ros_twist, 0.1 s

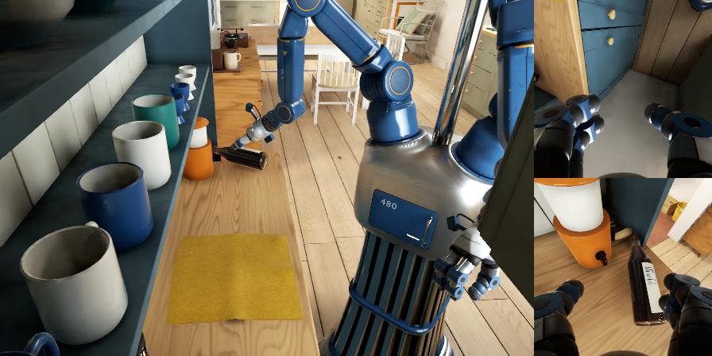R 238 -537 1043, 8 -76 -64, -99 -15 4, 90, tips 0 -57 116, 15 56 118, -15 56 118. L 470 230 1075, 47 -4 -88, -76 49 -42, 48, tips 0 36 116, 15 -34 117, -15 -34 117. Camera 1069 286 1588, -64 -57 -51, -66 75 1

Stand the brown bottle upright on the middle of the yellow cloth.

right_twist: {linear: {x: -0.045, y: -0.060, z: -0.012}, angular: {x: 0.66, y: 0.08, z: 0.10}}
right_gripper: {position: 0.091}
right_thumb: {thumb_x: 0.000, thumb_y: 0.000, thumb_z: 0.000}
right_index: {index_x: 0.000, index_y: 0.000, index_z: 0.000}
right_middle: {middle_x: 0.000, middle_y: 0.000, middle_z: 0.000}
left_twist: {linear: {x: 0.000, y: 0.000, z: 0.000}, angular: {x: 0.00, y: 0.00, z: 0.00}}
left_gripper: {position: 0.048}
left_thumb: {thumb_x: 0.000, thumb_y: 0.000, thumb_z: 0.000}
left_index: {index_x: 0.000, index_y: 0.000, index_z: 0.000}
left_middle: {middle_x: 0.000, middle_y: 0.000, middle_z: 0.000}
